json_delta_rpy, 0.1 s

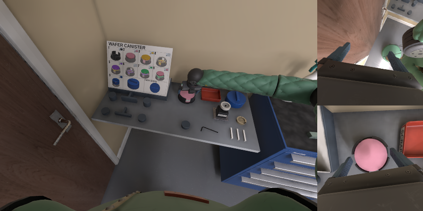R 782 -220 907, 34 0 -94, -2 -100 0, 110. L -8 453 1543, 47 19 -86, 0 -98 -22, 110. Base. Head -2 52. Camera 136 -5 1594, 62 -2 -79, -3 -100 0

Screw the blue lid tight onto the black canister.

{"right": {"position": {"x": -0.1, "y": -6.1, "z": 18.3}, "rotation": {"roll": 0.0, "pitch": -0.8, "yaw": -0.3}}}
